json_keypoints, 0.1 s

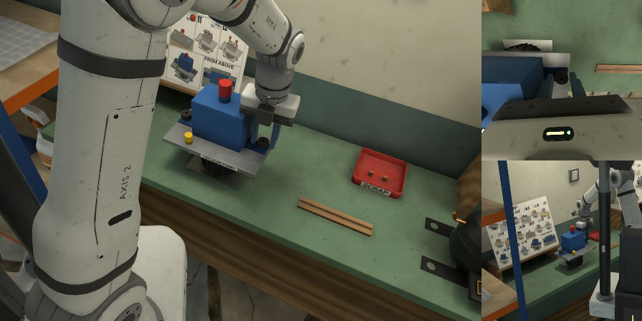R 338 363 128, 0 0 -100, 92 -39 0, 32. Base. Camera 206 -188 648, 11 68 -72, 99 -8 8
{"arm": {"points": [338.2, 363.1, 247.8, 313.8, 373.1, 127.8, 361.9, 352.4, 127.8]}, "base": [0.0, 0.0, 0.000]}

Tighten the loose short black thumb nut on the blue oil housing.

{"arm": {"points": [337.2, 363.6, 248.2, 310.9, 365.7, 128.3, 363.0, 360.5, 128.2]}, "base": [0.1, 0.1, 0.000]}
